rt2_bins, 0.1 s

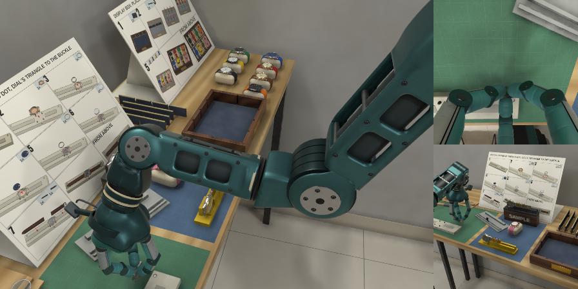R 479 137 44, -7 -1 -100, -41 -91 4, 6, tips 0 -9 152, 10 6 152, -11 6 152. Base. Camera 166 464 665, 33 -71 -63, -91 -43 0

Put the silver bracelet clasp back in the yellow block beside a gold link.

0 128 122 129 128 128 128 255 128 128 128 128 128 128 128 128 128 128 128 128
